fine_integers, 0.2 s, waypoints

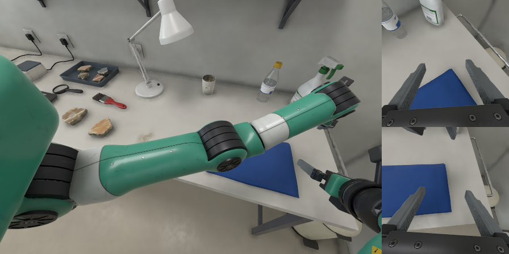R 580 182 289, 42 59 -69, 82 -58 0, 80. L 660 352 289, 54 40 -74, 59 -81 0, 80. Base. Head 80 50. Camera 213 76 667, 11 63 -77, 98 -17 0
57965,18152,28868,-23079,-11959,-9854,8000,65961,35157,28939,-26062,-8489,-9983,8000,0,0,0,13963,8743

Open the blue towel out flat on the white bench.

57967,18153,26316,-23078,-11957,-9858,8000,65965,35158,26332,-26064,-8489,-9973,8000,-7,-6,2,13958,8743
